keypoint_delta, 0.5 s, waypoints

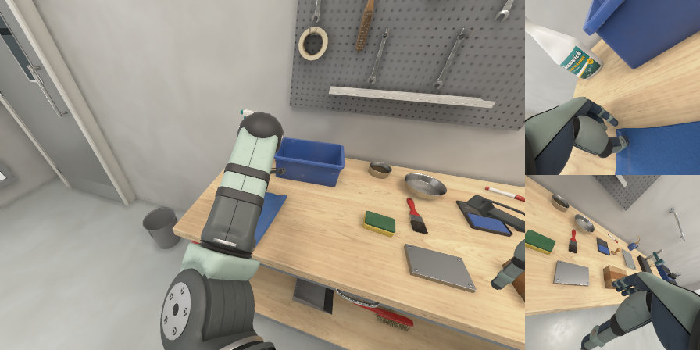R 405 318 167, 0 100 0, 90 0 43, 81, tips 13 -10 103, 18 89 104, 3 90 105, -11 90 102. L -15 568 657, 3 99 -11, 25 -11 -96, 11, tips 13 -23 104, 13 -56 105, 5 -37 62, -8 -34 55. Camera 584, 0 60 80, 100 0 0

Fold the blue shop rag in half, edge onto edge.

R500500499 L501501495498502509502500492t500494500i500505500m500501500r500500501
